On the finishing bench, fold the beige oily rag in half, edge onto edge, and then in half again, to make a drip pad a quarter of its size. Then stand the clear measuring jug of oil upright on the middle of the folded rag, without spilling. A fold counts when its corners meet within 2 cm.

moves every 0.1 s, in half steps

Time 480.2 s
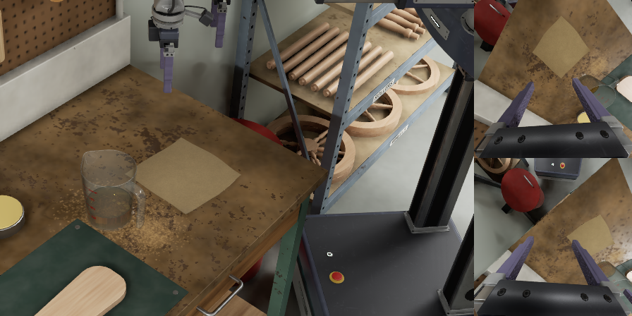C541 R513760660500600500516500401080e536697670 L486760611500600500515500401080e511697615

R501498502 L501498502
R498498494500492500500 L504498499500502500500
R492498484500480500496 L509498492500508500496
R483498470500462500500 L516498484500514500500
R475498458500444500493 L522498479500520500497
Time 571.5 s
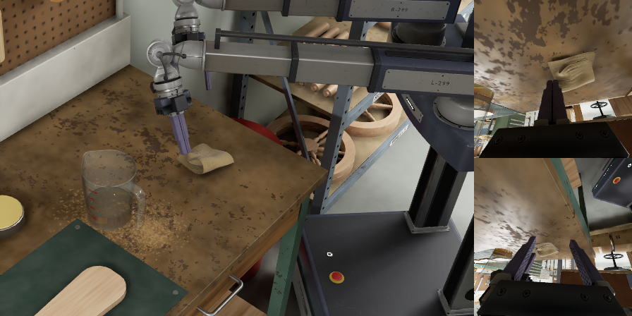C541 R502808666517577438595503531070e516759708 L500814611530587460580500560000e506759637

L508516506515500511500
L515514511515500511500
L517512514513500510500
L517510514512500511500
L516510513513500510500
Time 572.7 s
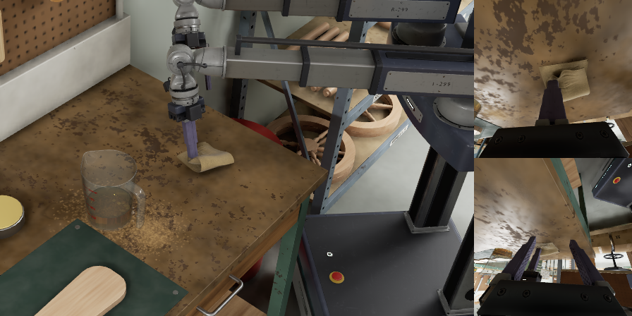C541 R502807666517577438595503531070e516759708 L504819615519595475580500560000e518759632

L500500500505500503500
L499504498508500506500
L495504497509500508500
L489502496508500506500
L485500494
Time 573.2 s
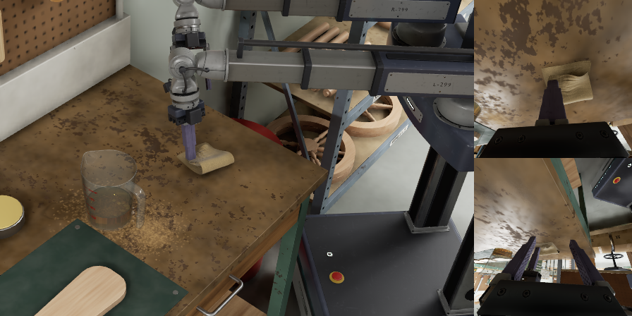C541 R502807666517577438595503531070e516759708 L503820614515597480580500560000e519759629

L483500496503500503500
L485498497503500503500
L487498497
L493498498
hold
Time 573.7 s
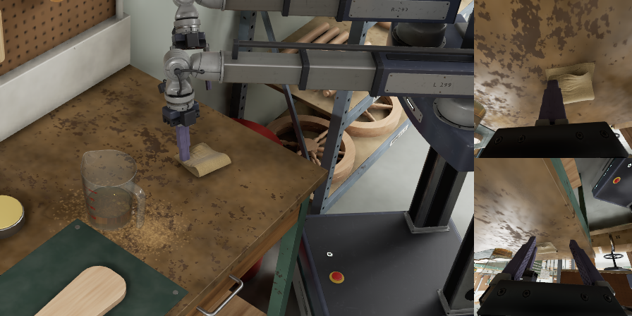C541 R502807666517577438595503531070e516759708 L499820613513597481580501560000e516759627

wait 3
L500494500495500497500
L499488498487500490500
L498480501479500484500
L501472504474498478516
L509470514475492479500
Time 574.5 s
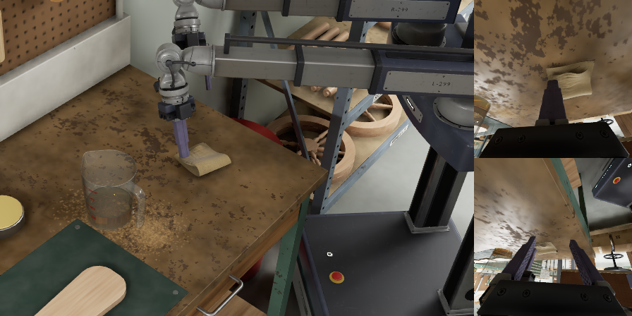C541 R502807666517577438595503531070e516759708 L499817613523593470580500561000e510759633

L514472523479486484531
L519478529485480489500
L517484530492478494529
L515492524497480497500
L510496515500486500500
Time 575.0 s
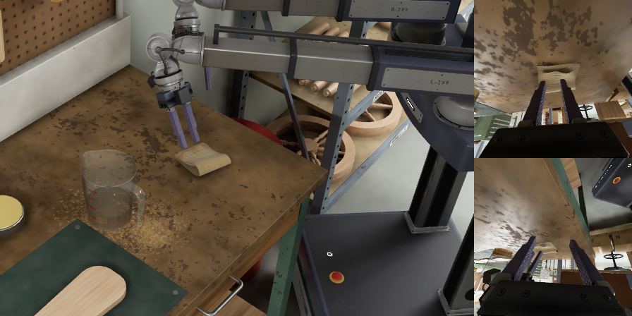C541 R502807666517577438595503531070e516759708 L502813620536586464570501572034e505759642

L505498506
hold
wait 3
R500500500 L503500500
R500508500e498512501 L503508500e500512500
R501516502e500518500 L502516499e499518498
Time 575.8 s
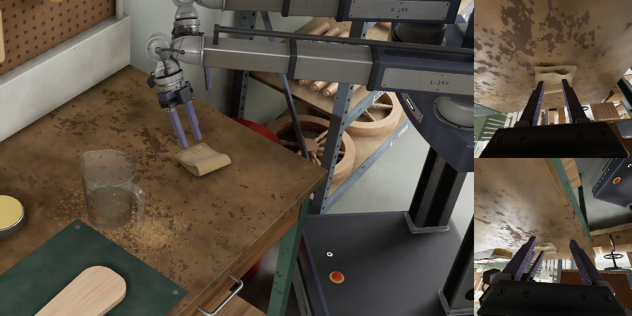C541 R502808666517577438595503531070e516760708 L503814621537586465567501574036e505760642

R503516500e500518500 L500516500e499518498
hold
R502498499
hold
hold
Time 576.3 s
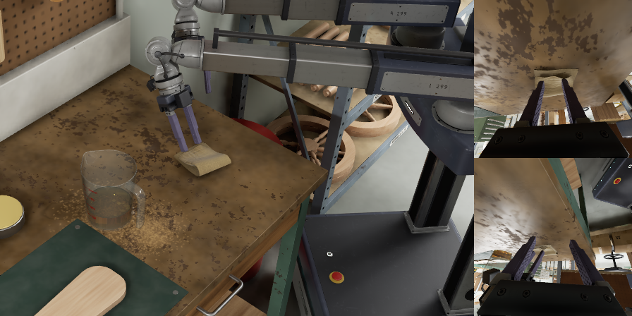C541 R502810666517577438595503531070e516762708 L503816621537586465567501574036e505762642

hold
L504506499507490505500
L506514498512484511500
L506518498514486514500
L503514500513494515500
L503512500510498512500
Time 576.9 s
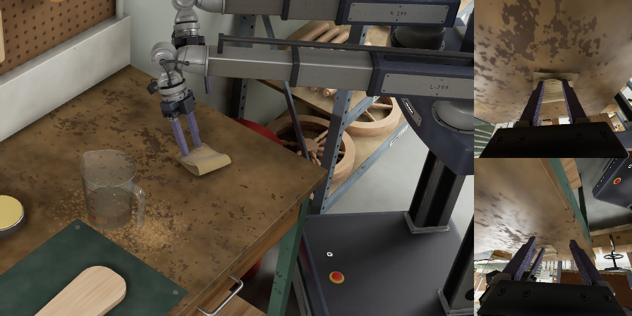C541 R502810666517577438595503531070e516762708 L504820620532591476561499579036e509762636

L502508499508500509500
hold
hold
hold
L503500500501500502500
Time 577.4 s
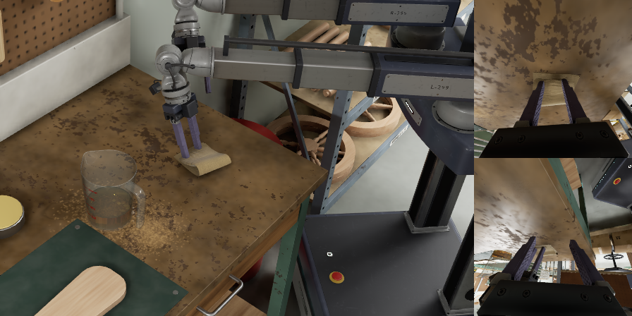C541 R502810666517577438595503531070e516762708 L504821620528594479561499579036e511762634

L503502500503500503500
hold
hold
L500500500500500503500
L501500502498502504500
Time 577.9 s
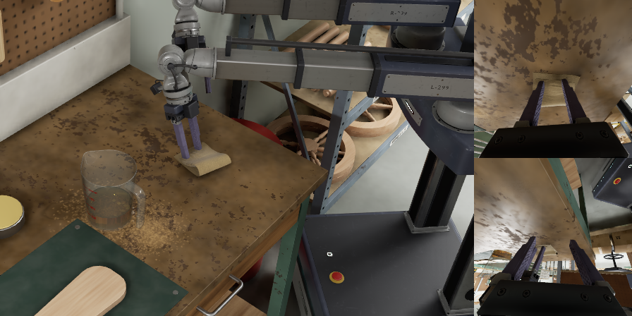C541 R502810666517577438595504531070e516762708 L504821620526594479561501579036e512762634

hold
hold
hold
L500498500500500500500
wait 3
L500498500500500500505
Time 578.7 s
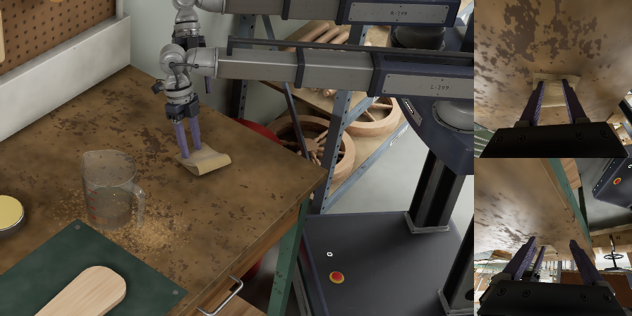C541 R502810666517577438595504531070e516762708 L504821620525594478562502579036e513762635

hold
hold
hold
L503500500503500500506
L504500502
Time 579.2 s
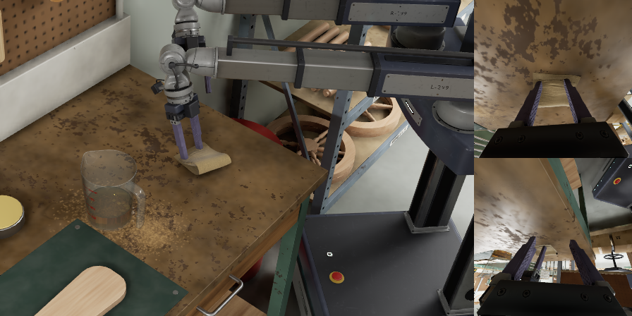C541 R502810666517577438595504531070e516762708 L504821620525594478561502579045e513762635

L505500503503500500506
L507500505
L507500505
L508500506
hold
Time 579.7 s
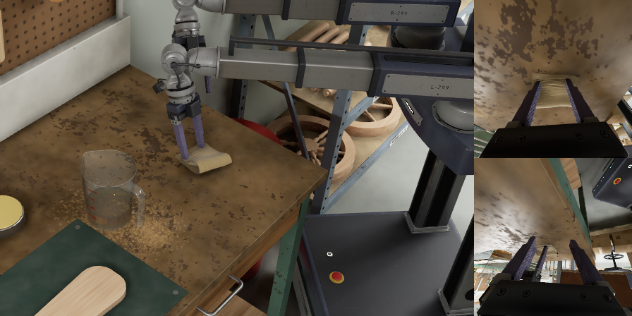C541 R502810666517577438595504531070e516762708 L505821621525595479561502579050e514762635

L504500505
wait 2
L503492503495500491500
L501484502490500482504
L496480498490504482500
L492484494493508488500
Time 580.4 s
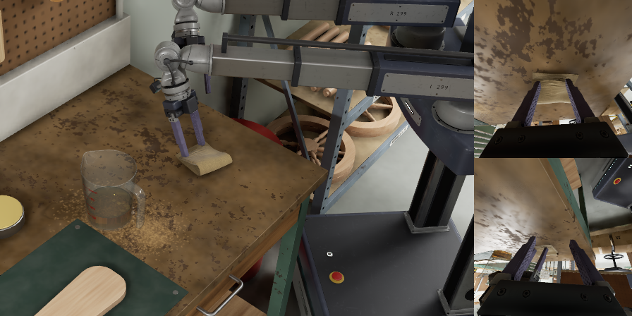C541 R502810666517577438595503531070e516762708 L504819622532591474562500578051e509762638

L495492494497510497500
L496500495501510502500
L499504498505506506500
L500506500506502508500
L502504499505500506500
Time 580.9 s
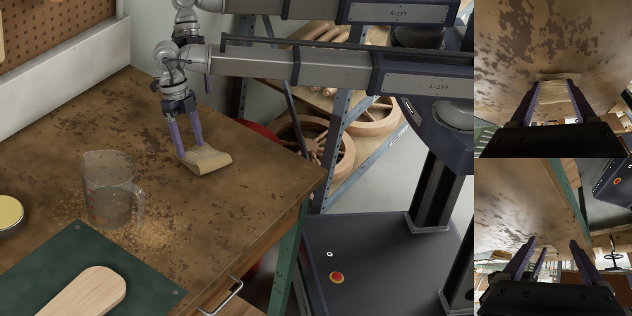C541 R502810666517577438595503531070e516762708 L503820621530592473567500574054e510762638

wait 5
L502498499
hold
hold
L503502500503500503500
L503504500505500506500
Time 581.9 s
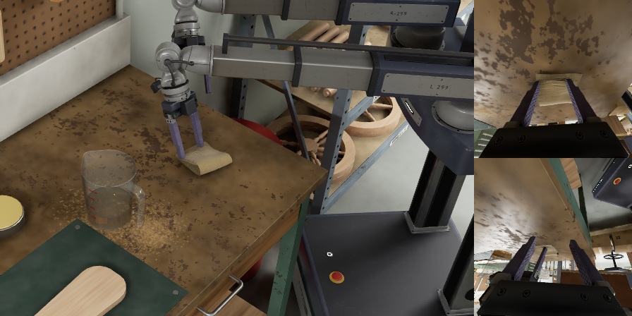C541 R502810666517577438595503531070e516762708 L503820620528593475567500574054e511762636

L502504499506500508500
L502504499505500506500
L502502499504500505500
L503500500503500503497
L500500500501500502509
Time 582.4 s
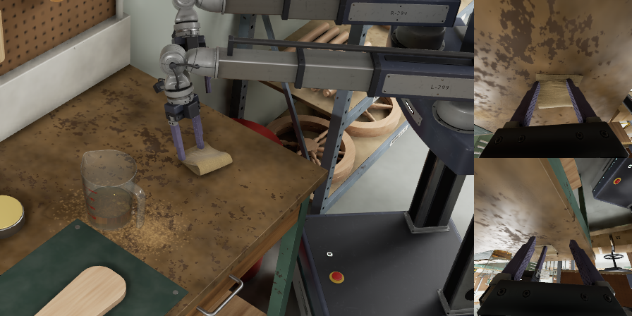C541 R502810667517577438595504531070e516762708 L503821620524595479567500574055e514762634

L500500500500500500500
hold
hold
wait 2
L502498499502500499500
L502498499503500497500
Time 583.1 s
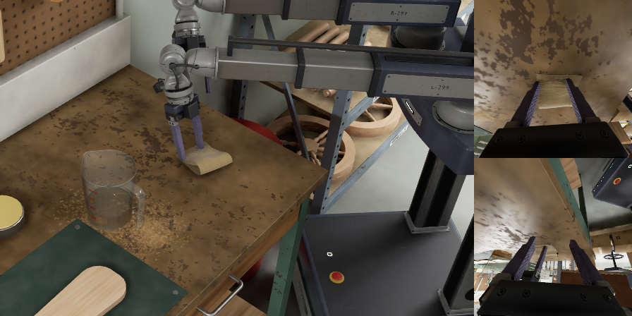C541 R502810667517577438595504531070e516762708 L503821620524595479567499575053e513762634

hold
hold
L500500500500500500500
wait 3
L500500500502500499505
hold
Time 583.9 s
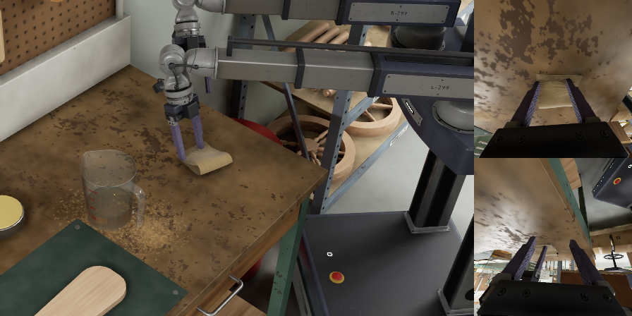C541 R502810666517577438595504531070e516762708 L503821620525595479567499575053e513762634

hold
hold
L499500498500500500505
L500500500
L503500500502500499505
